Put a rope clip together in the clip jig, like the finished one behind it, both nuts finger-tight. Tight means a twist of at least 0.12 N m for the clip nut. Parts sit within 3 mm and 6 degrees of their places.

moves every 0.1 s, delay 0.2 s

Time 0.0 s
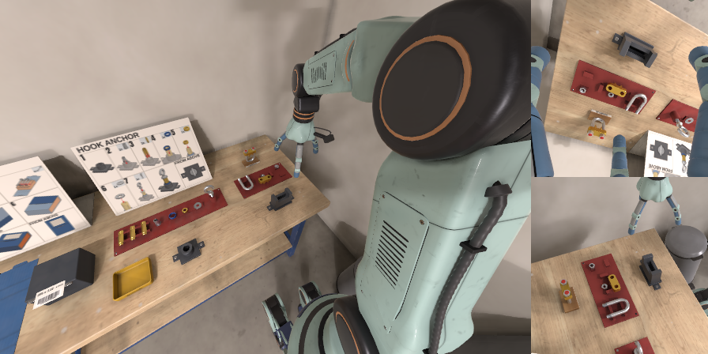C549 R527603363500600500409500458142t500418647i571541647m429541647e540512282

hold
B505501500
B518502500
B533503500
B544504500
B548505501
B541505501
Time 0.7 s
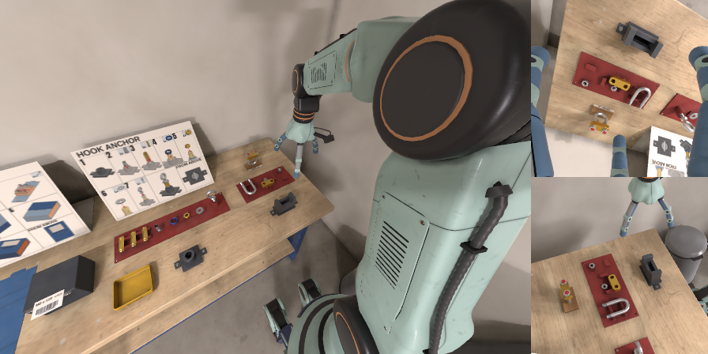C548 R525605373500600500409500458142t500418647i571541647m429541647e538513292

B527503500
B510501500
hold
hold
hold
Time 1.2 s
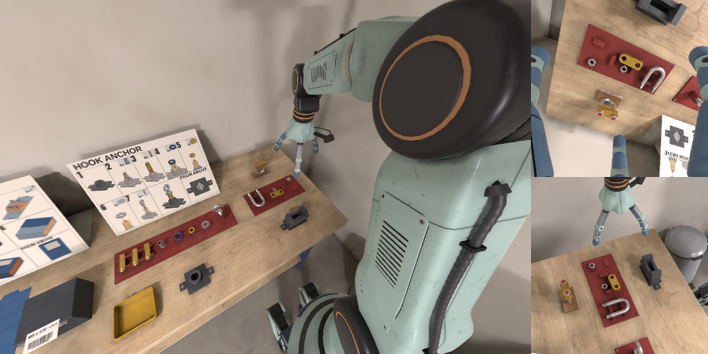C548 R527604366500600500409500460142t500418647i571541647m429541647e539513285

hold
hold
hold
R488509503497498498500t500507500i494497500m506497500
R474519508493496496500t500512500i490494500m510494500
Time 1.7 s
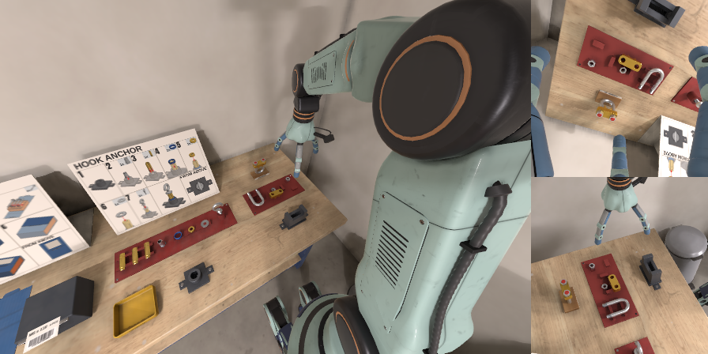C549 R526605365500600500409500459142t500418647i571541647m429541647e538513283

R463527512490495494500t500511500i490494500m510494500
R458531512489494493500t500509499i491495499m509495499
R454534513488493493500t500506500i491495500m509495500
R452536514488493493500t500505500i490495500m510495500
R452535514488493493500t500505500i490494500m510494500
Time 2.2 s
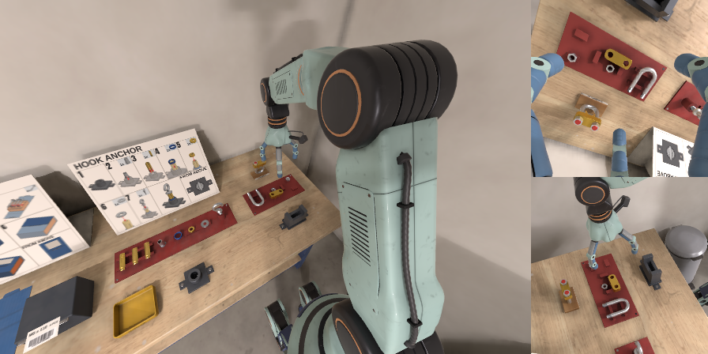C549 R507619370512598482414502450115t500433647i556533647m444533647e526528304

R453536512488493493500t500507500i490494500m510494500
R460539510488493493500t500508500i490494500m510494500
R469542508490494494500t500508500i490494500m510494500
R483539504493496496500t500508500i490494500m510494500
R495531500496498498500t500508500i490494500m510494500
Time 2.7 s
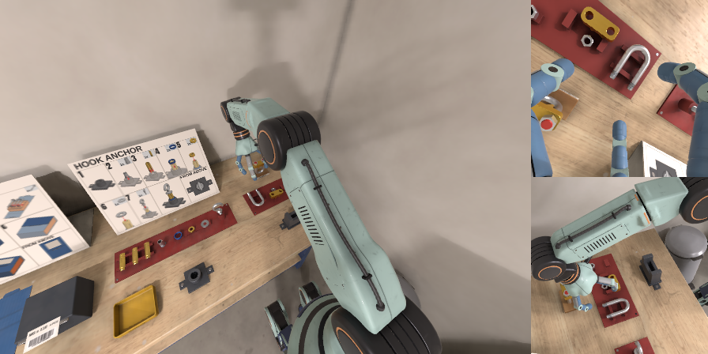C548 R486638376528589465420501439089t500443647i543525647m457525647e511556322

R500517499498499500500t500509500i489494500m511494500
Rt500511500i489494500m511494500
Rt500512500i489494500m511494500
R500500500t500512500i490494500m510494500
Rt500512500i495497500m505497500
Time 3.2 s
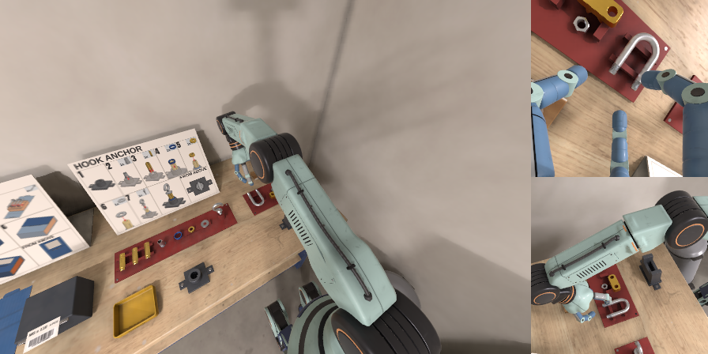C549 R483648376531587461422499437056t500457647i528516647m472516647e504571327

Rt500513500i496497500m504497500
Ri499499500m501499500
Rt500499500i490494500m510494500
Rt500496500i492495501m508495501
Ri491495501m509495501
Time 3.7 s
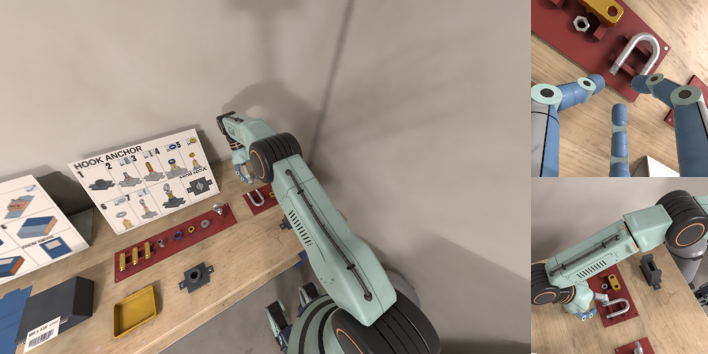C549 R483648376531587461422499437030t500474647i519511647m481511647e505571327

Ri492496499m508496499
hold
hold
hold
hold
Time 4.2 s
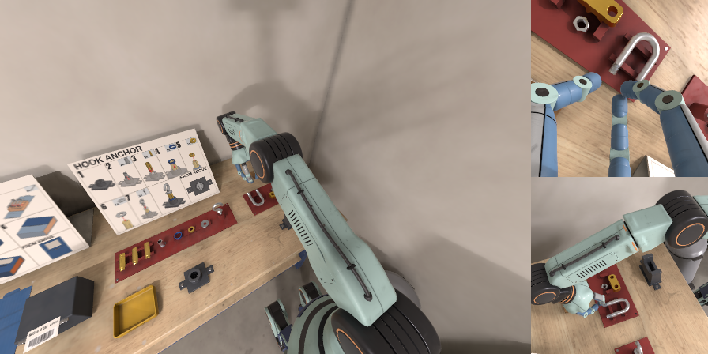C549 R483648376531587461422499437016t500470647i508505647m492505647e505571327

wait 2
R503509496
R505518492500500499500
R506520490
R505519490
R505516492500501500500
R504513494
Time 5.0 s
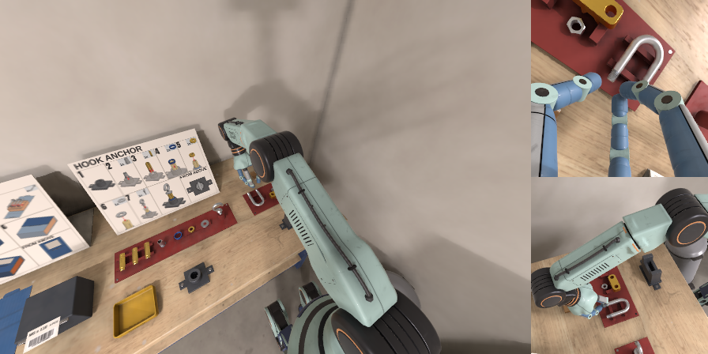C549 R485655372532586461422500437016t500470647i508505647m492505647e505569326

R504510495
R504508495
R502505498
hold
hold
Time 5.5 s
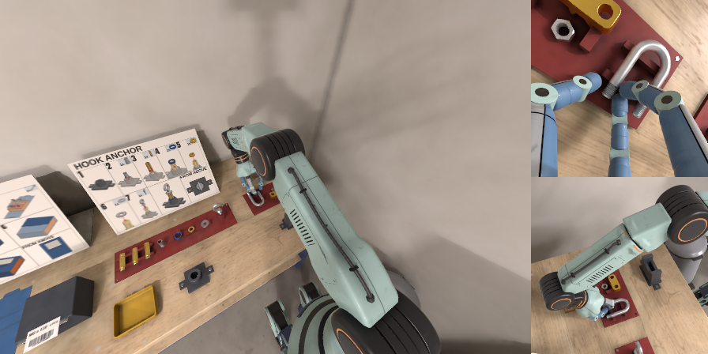C549 R487661369531586460422500438016t500470647i508505647m492505647e505568326

R500500500i499499500
Rt500507500i501501500m498501500
Rt500513500
Rt500513500
Rt500513500
Rt500504497i491494495m509495495
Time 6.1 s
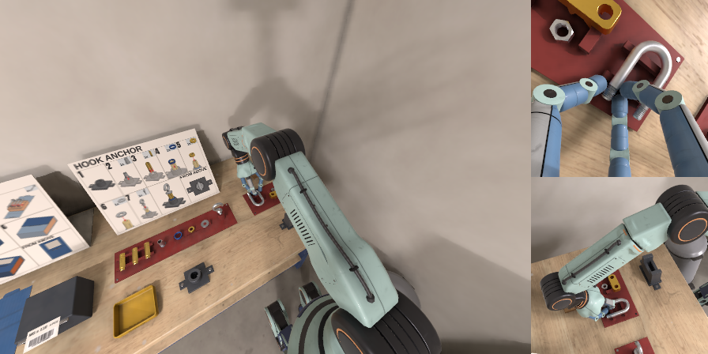C549 R487661369531586460422500438012t500478647i508505647m491505647e505568326

Rt500511493i480486486m520488487
Rt500515489i474482479m525484481
Rt500518489m524486481
Rt500520488i475485479m525486479
hold
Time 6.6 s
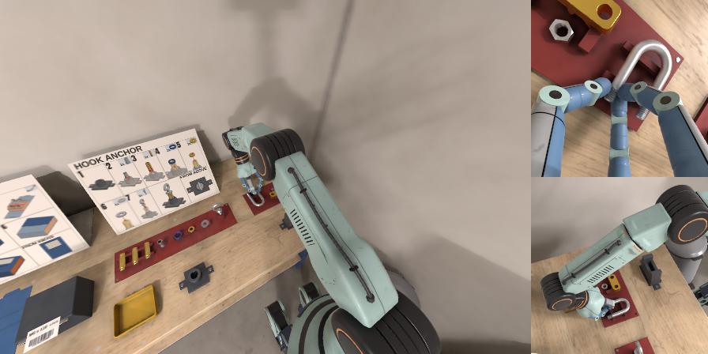C548 R488662369531586460422500438005t500481646i505503645m494502645e506569326

Ri475485479
R500499500t500520489
R501492499501501499500
R503483497503504497500
R508477492507513492500
R514474487510523486500
R518470483512528483500
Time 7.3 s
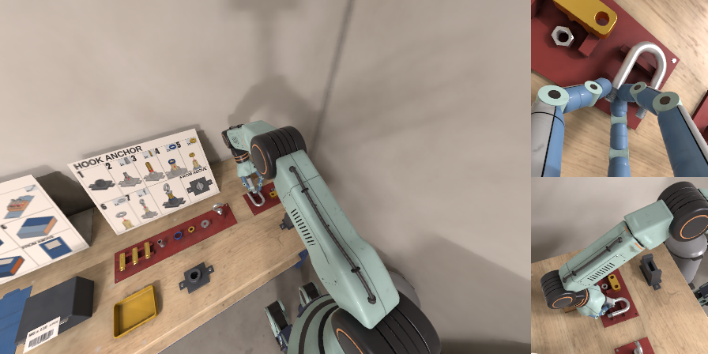C548 R489658368532586462418505442004t500482645i504503645m494502645e507562324

R520468482514531481500
R519474483514532480500
R516480485514532480500
R515484486514532480500
R515485486514532480500
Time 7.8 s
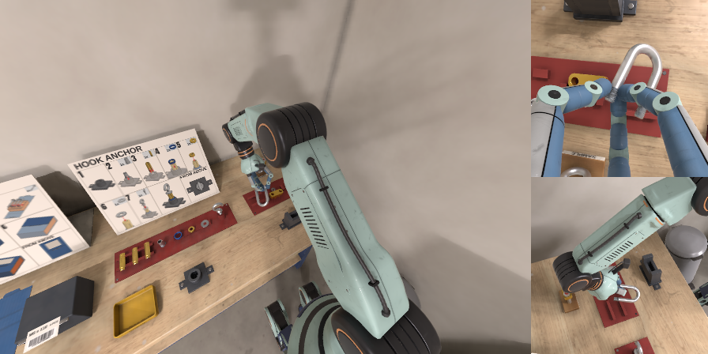C549 R497643360539584463408539493004t500482645i504503645m494502645e510548317

R515486486514532480500
R515486486514532480500
R516486486514532480500
R516485487515533480500
R516485487515533480500
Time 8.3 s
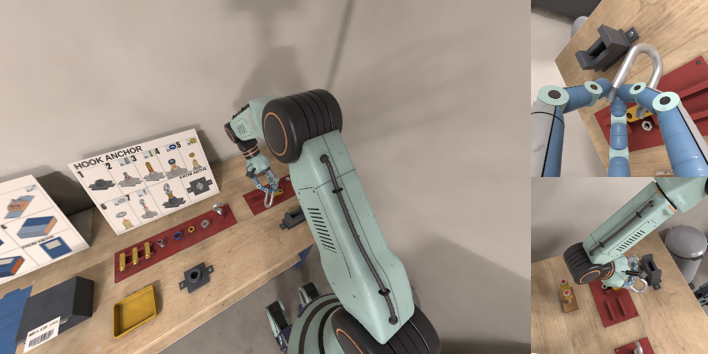C549 R507634351547578459449562560004t500482645i504503645m494502645e514539312

R516487487514532480500
R515489488514532481500
R515491488515532481500
R516496488515532480500
R515502488514532480500
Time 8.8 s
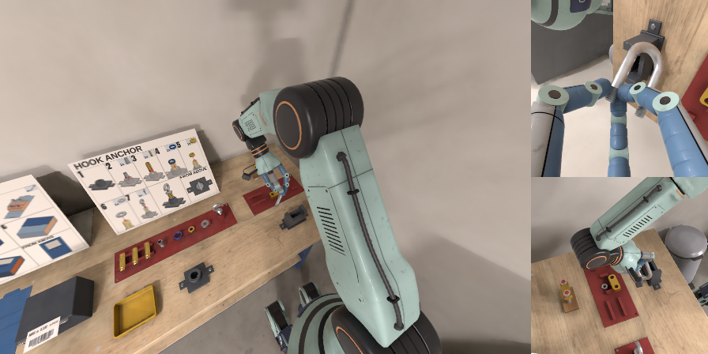C549 R515627345548573452511550586004t500482645i504503645m494502645e518535309

R515506488514532481500
R515507489513529482500
R512506491510523486500
R507504493508516490500
R503502496504508494500
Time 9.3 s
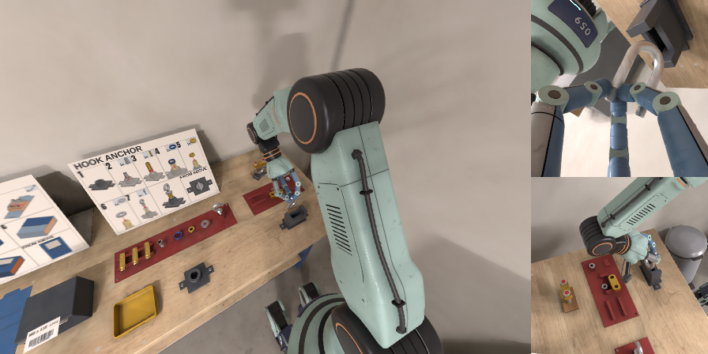C549 R524629337542571443574509566004t500482645i504503645m494502645e523532308

hold
R500500501500500500500
hold
R500500500
R500502500499499500500
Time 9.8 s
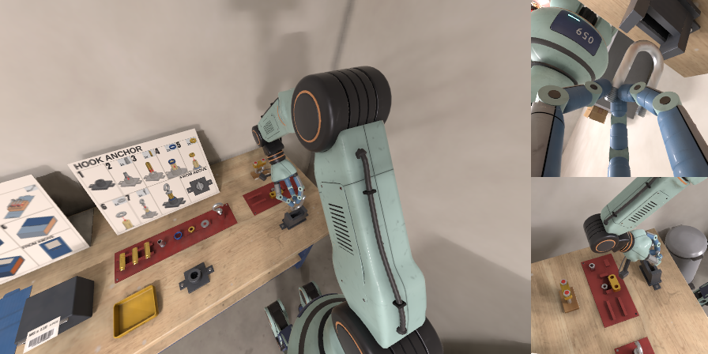C549 R525630336541571442582500558004t500482645i504503645m494502645e524531308

R500505500497499499500
R500506501496499499500
R500506501497499499500
R500506501497500498500
R500506501496500498500
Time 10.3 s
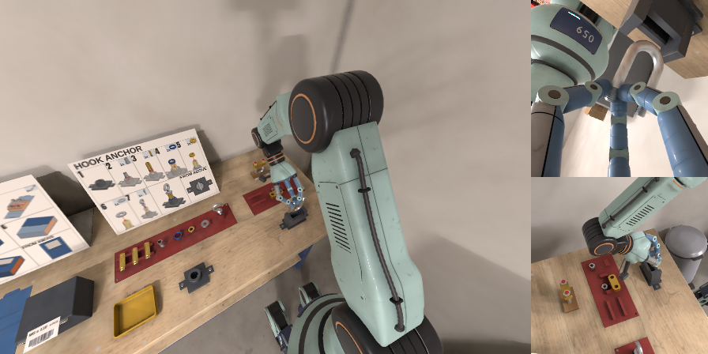C549 R525631336542568440581502559004t500482645i504503645m494502645e523534310

R500506501496499499500
R500506501
R500505500499499500500
R500505500
R499505500
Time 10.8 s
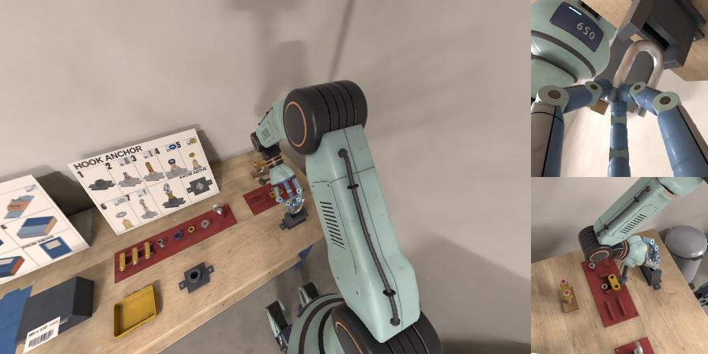C549 R525635336544564437580503560004t500482645i504503645m494502645e521538314

R499505500
R500505500
R500505500
R500505500
R500505500
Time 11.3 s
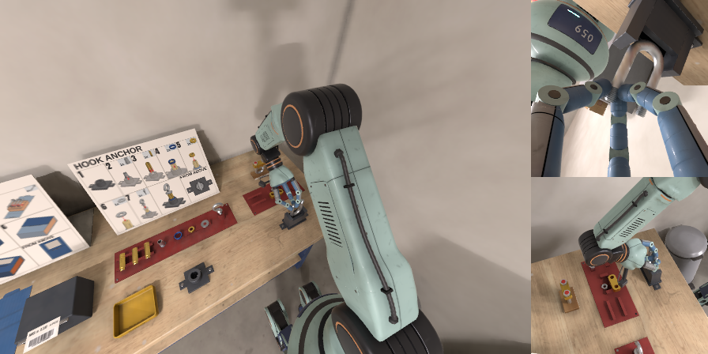C549 R525638336545564437580504560004t500482645i504503645m494502645e521540316

R500505500
R500505500
R500505500
R500506500
R500506500
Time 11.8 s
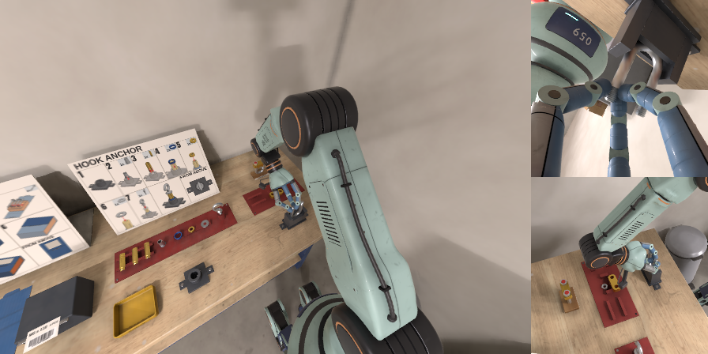C549 R525640336545563437580504560004t500482645i504503645m494502645e520541316

R500505500
R500505500
R500505500
R500505500
R500505500
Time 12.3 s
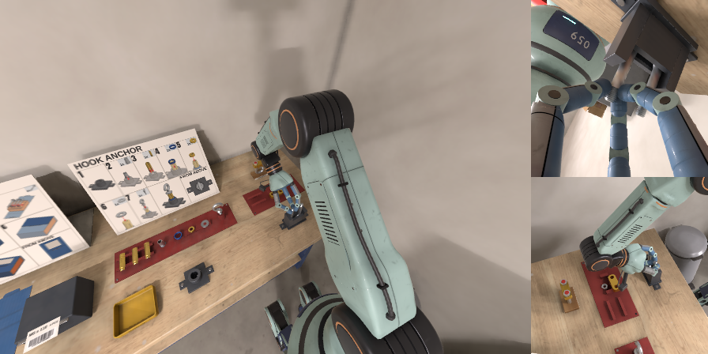C549 R525644336545563437580504560004t500482645i504503645m494502645e520544318

R500506500
R500506500
R500505500
R500505500
hold
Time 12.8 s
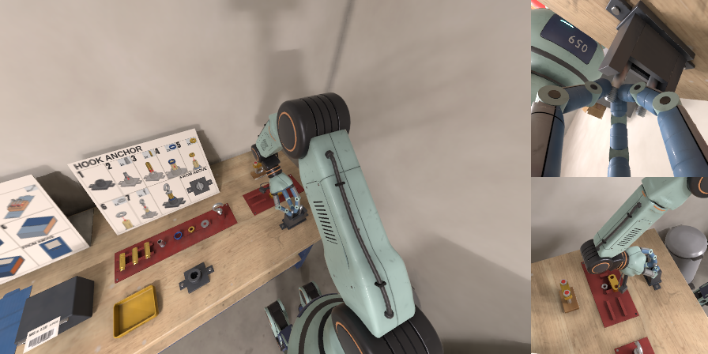C549 R525647336545563437580504560004t500482645i504503645m494502645e519545319

R501499500m526487479
hold
hold
hold
hold
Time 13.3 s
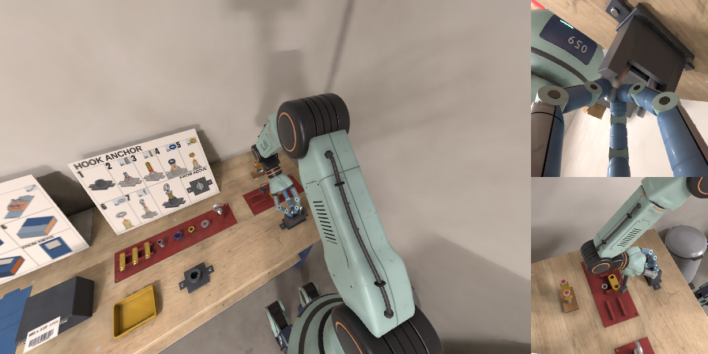C548 R526648336545564437580504560004t500482645i504503645m494502645e520546319

hold
Rt500511495i487492491m514493491
Rt500500501i499500500m501500500
Rt500498500i502501500m498501500
R500501500t500496500i503502500m497502500
Rt500492499i512507500m489507500
Rt500490500i513507501m489508501
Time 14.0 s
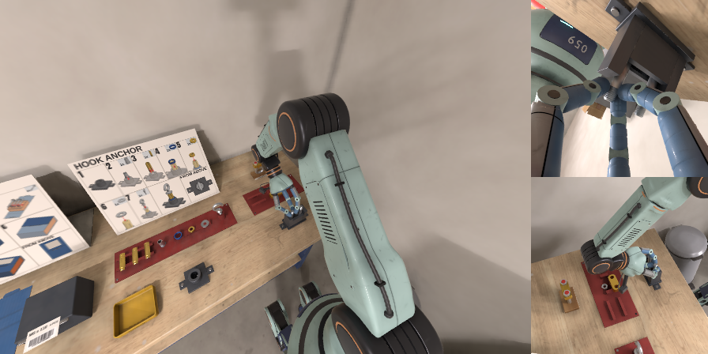C549 R525647336545564437580504560008t500479647i505504646m492503646e519545319

Rt500495501i512506501m490507501
Rt500502501
R501492500500499501500t500506500
R501478499501497502500t500505500
R498473503502491507500
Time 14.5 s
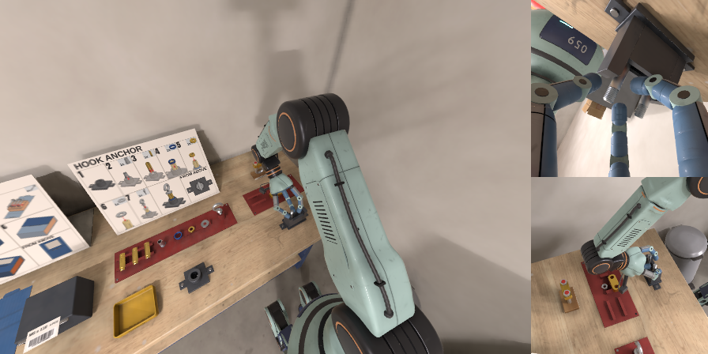C549 R525647336545564437580504560033t500471647i519511646m481511647e519545319

R493479512503481515500
R490488520505474521500
R489496524506471523500
R488500527506469525500
R488502527506469525500
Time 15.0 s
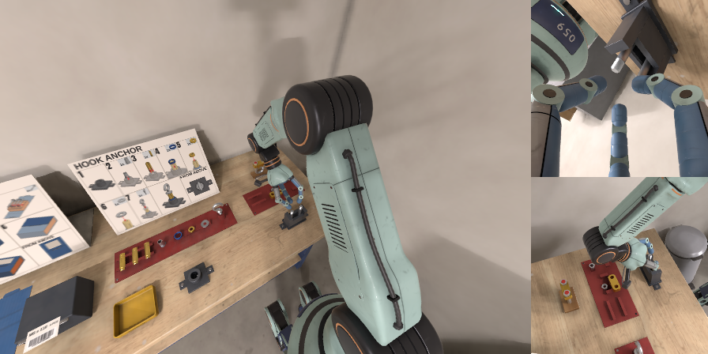C549 R523638341544576452560515579031t500476647i520512647m480512647e521534310

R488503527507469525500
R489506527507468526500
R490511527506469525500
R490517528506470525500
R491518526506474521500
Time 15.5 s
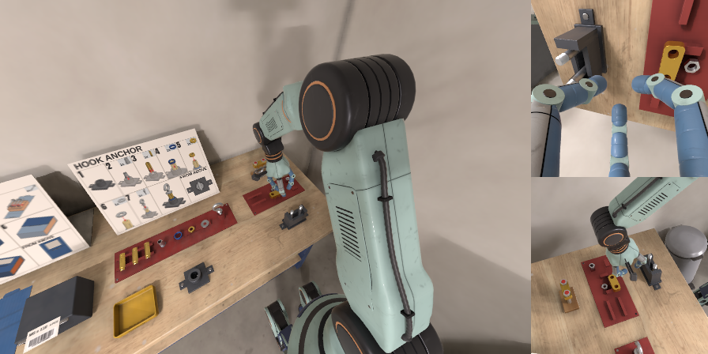C549 R516640357522596483496518598031t500476647i520512647m480512647e526526303

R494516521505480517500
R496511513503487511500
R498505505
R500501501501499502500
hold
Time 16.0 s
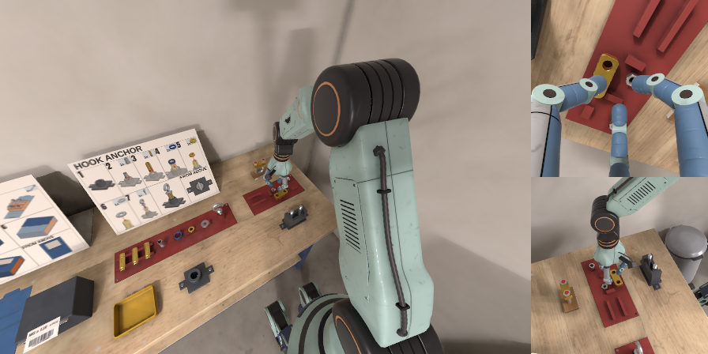C549 R511648369492600495451500587031t500476647i520512647m480512647e530529308

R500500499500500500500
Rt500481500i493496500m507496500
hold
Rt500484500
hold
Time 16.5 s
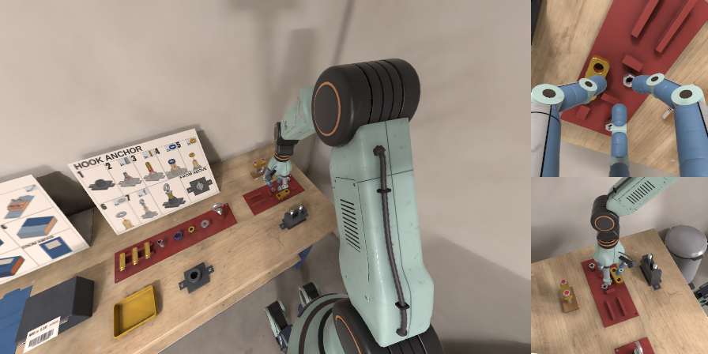C549 R511648369491599495451500587032t500473647i519511647m481511647e531529308

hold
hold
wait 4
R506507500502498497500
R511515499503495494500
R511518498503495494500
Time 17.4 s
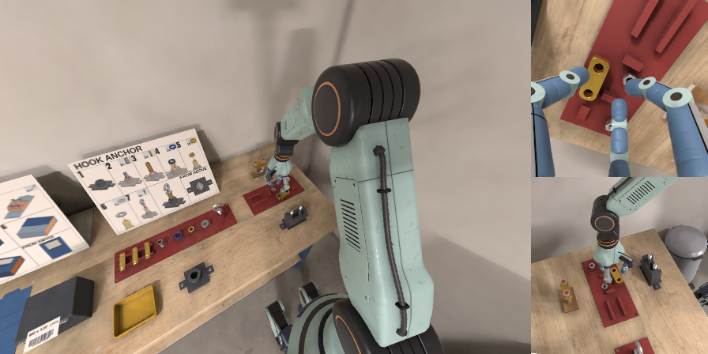C549 R512649369493600496450500587033t500457647i513508646m486508647e531529308

R509517498503497495500
R505515499
R502514499
R501512499
R502509498
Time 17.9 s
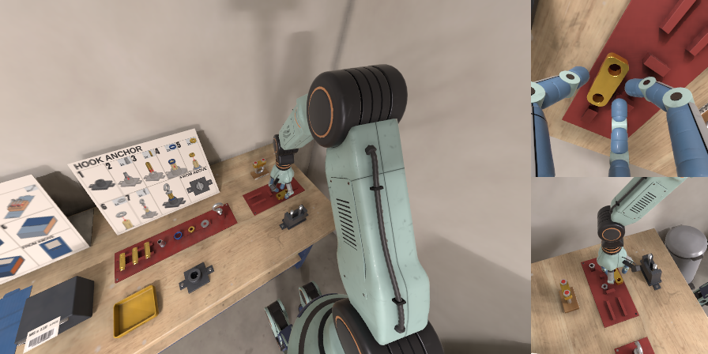C549 R516657369500600500445500584033t500457647i513508646m487508647e530531310

hold
hold
hold
Rt500517500
Rm500499500
hold
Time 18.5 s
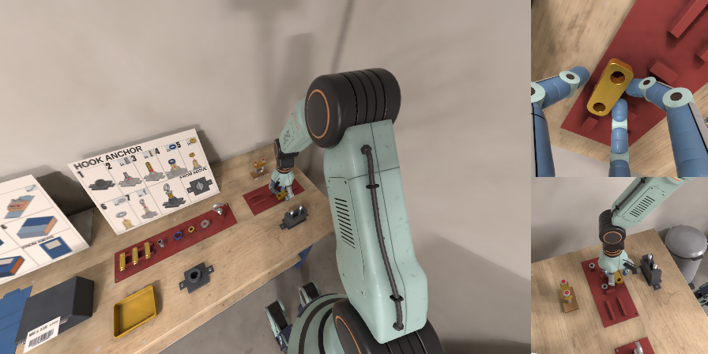C549 R517661368500600500445500584033t500457647i513508647m487508647e529533312

Rt500507499
Rt500510497i500498500m501498499
Rt500512496m501497499
Rt500514495i500496500m501496499
Rt500515494i500494499m501494498
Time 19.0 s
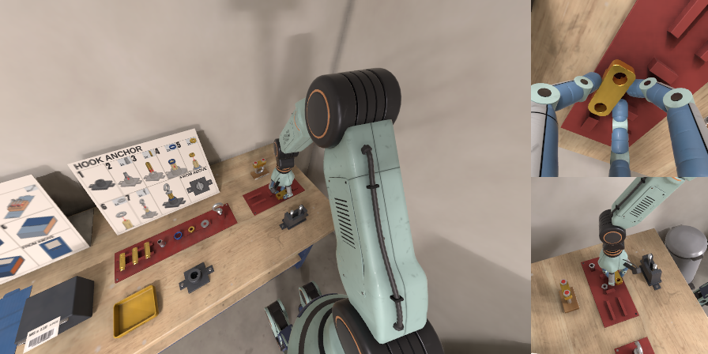C549 R517660368500600500445500584025t500471647i513509647m486509647e529533312

Rt500515494i500492498m502492498
hold
hold
R500492500
R501483499
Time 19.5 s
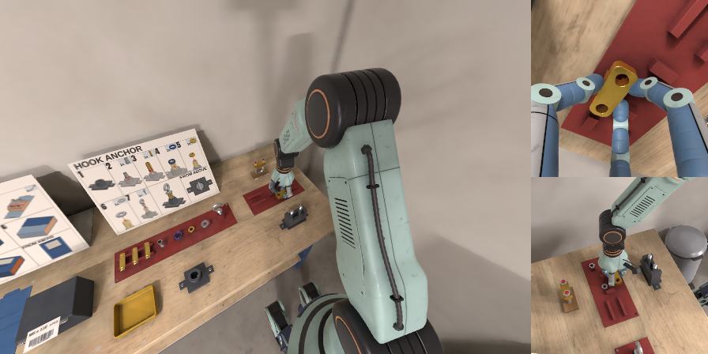C549 R517660368500600500446500584024t500473647i514510647m487510647e529533312

R503473495
R504466489500501500500
R506462481500503500500
R509461473500503499500
R513472465499503499500
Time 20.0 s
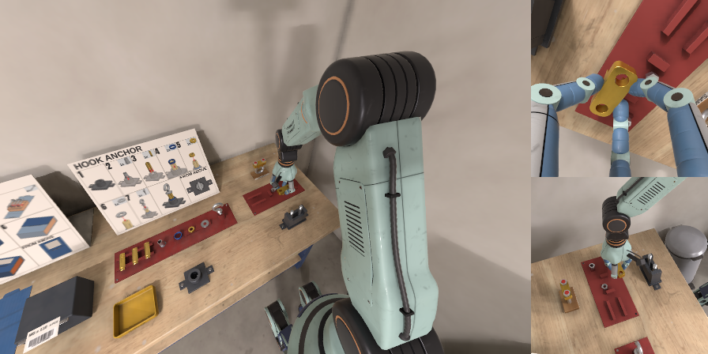C549 R518647365500600500447499584025t500473647i514510647m486510647e531526304

R516484459499503500500
R514492464
R509496474
R504499486
R501500496499501499500
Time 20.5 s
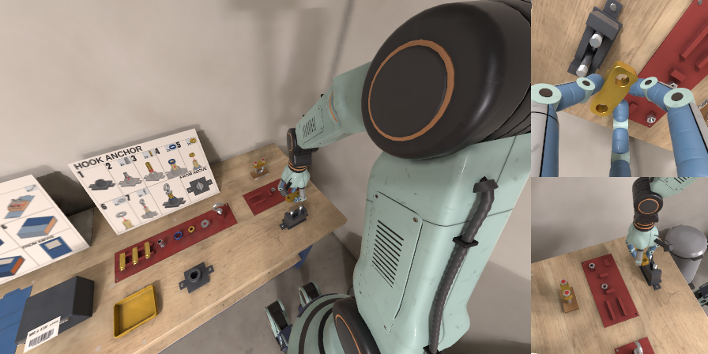C549 R525636345500600501450499587025t500473647i514510647m486510647e537513283

hold
hold
hold
R500501498500499500500
R501502496
R501502495501499500500
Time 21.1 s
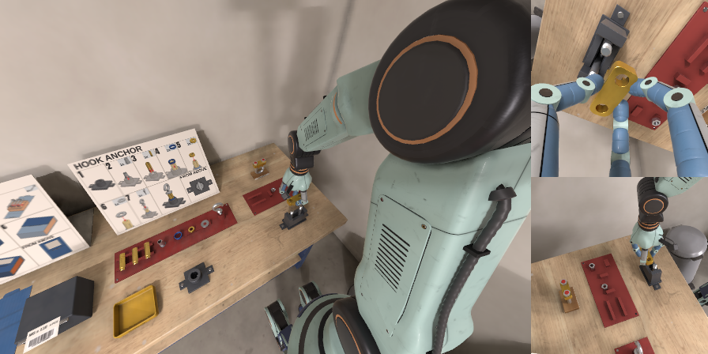C549 R525636344501600500451500587025t500473647i514510647m486510647e537513283

R502502495
R501502495501499501500
R501503495
R502503495501499500500
R501502495
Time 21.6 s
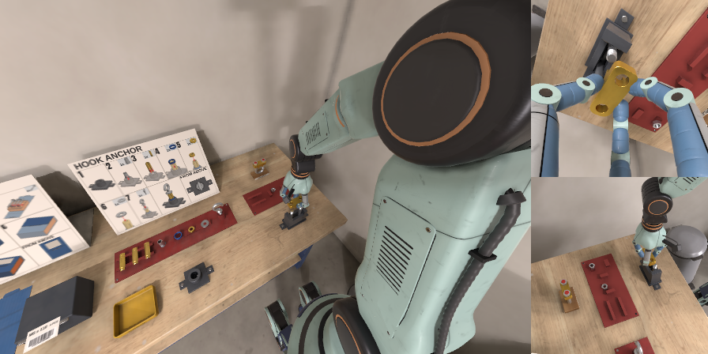C549 R526638342500600501449499586025t500473647i514510647m486510647e537513281

R501502495
R501503496501499500500
R501504496
R500504496
R500504498
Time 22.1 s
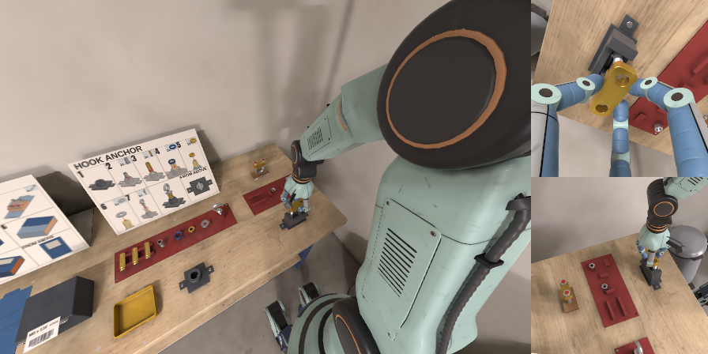C549 R527640339500600503448497586025t500473647i514510647m486510647e537512280

R500504500
R501505500
R501505500
R500505500
R500506500
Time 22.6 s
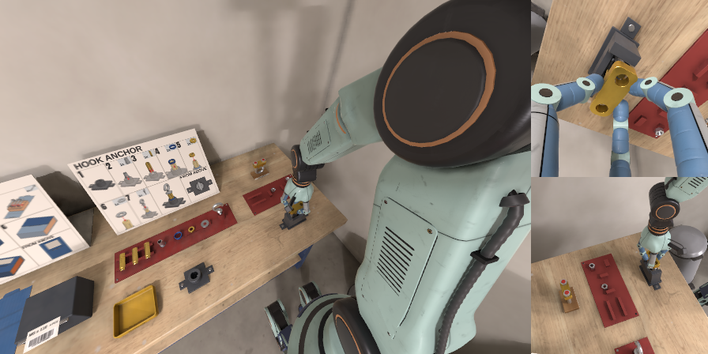C549 R527643338500600503448497585025t500473647i514510647m486510647e537513282

R500506499
R501505499
R501505499
R500506500
R500506500
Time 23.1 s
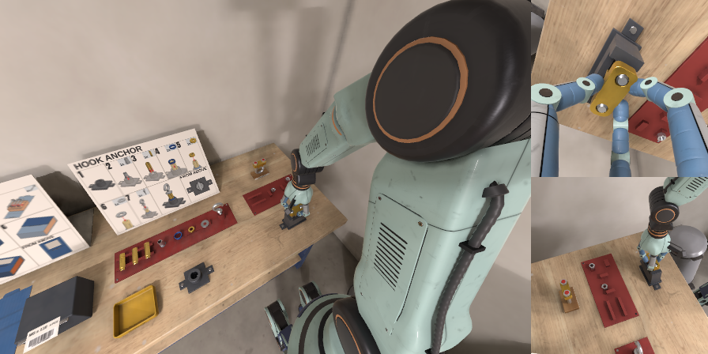C549 R527645338500600503448497585025t500473647i514510647m486510647e537514284

R500505499
R500503499
R500499500t500501500i499498499m500497499
Ri498496499m501495498
R500500500t500501500i497494498m501493498
